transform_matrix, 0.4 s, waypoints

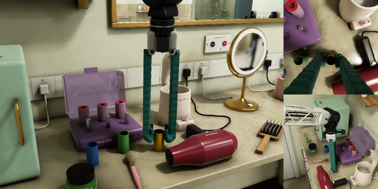R 870 300 57, 6 -3 -100, -42 -91 0, 32. Camera 220 652 429, 86 -39 -32, -41 -91 0
matrix: 0.906 -0.419 0.063 0.870 -0.418 -0.908 -0.029 0.300 0.069 0.000 -0.998 0.057; gripper: 0.032

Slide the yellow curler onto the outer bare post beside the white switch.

matrix: 0.896 -0.440 0.066 0.903 -0.439 -0.898 -0.028 0.315 0.072 -0.003 -0.997 0.121; gripper: 0.023
